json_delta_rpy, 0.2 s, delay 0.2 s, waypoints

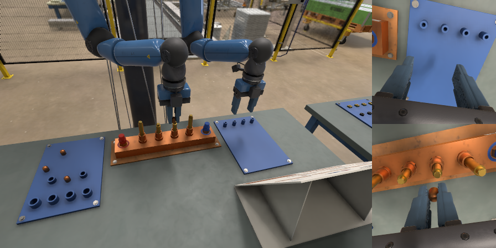R 429 88 138, 0 0 -100, -1 100 0, 15. L 407 366 124, 1 0 -100, -1 100 0, 60. Base. Camera 912 -15 539, -72 22 -65, 25 97 5

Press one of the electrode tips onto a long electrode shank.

{"right": {"position": {"x": -19.1, "y": 69.2, "z": 9.8}, "rotation": {"roll": 0.1, "pitch": -0.1, "yaw": 0.1}, "grip": 0.07}, "left": {"position": {"x": 0.0, "y": 0.1, "z": -0.1}, "rotation": {"roll": 0.0, "pitch": 0.3, "yaw": 0.0}}}
